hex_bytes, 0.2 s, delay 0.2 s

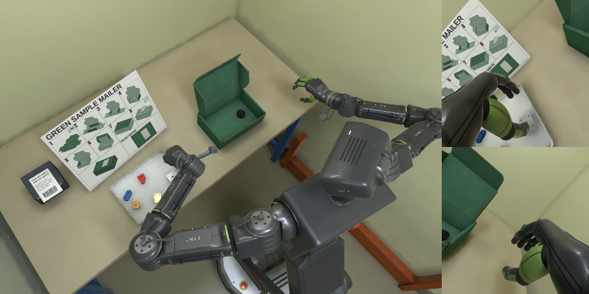R 425 1091 809, -34 85 39, -56 -52 64, 45, tips 15 17 125, 21 77 125, 4 77 125, -13 77 121, -27 80 110. L -65 1167 506, -3 100 3, 60 4 -80, 56, tips 15 -11 125, 24 -83 126, 6 -82 126, -10 -40 66, -22 -39 60. Base. Camera 1280, 8 89 44, 100 -8 0

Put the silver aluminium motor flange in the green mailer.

8008008008008008008638008008008008008008008008008008008008008008007C08088348008008006A4800800800800800800800800800800800800800800800800800800
